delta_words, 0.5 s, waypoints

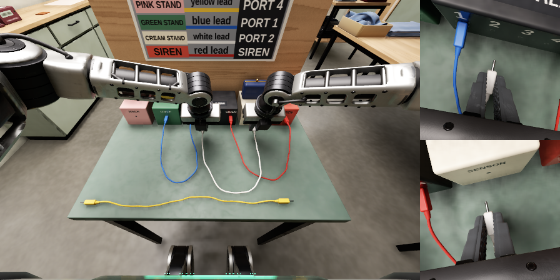R 157 393 383, 0 94 34, 100 0 -1, 11. L -26 392 382, 1 94 34, 100 0 -1, 11. Base. Head 0 50. Camera 447, 0 77 64, 100 0 0

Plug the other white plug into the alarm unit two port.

R right 6 up 1 away 8 tipaway 0 close 11 L left 5 up 1 away 8 tipaway 0 close 11
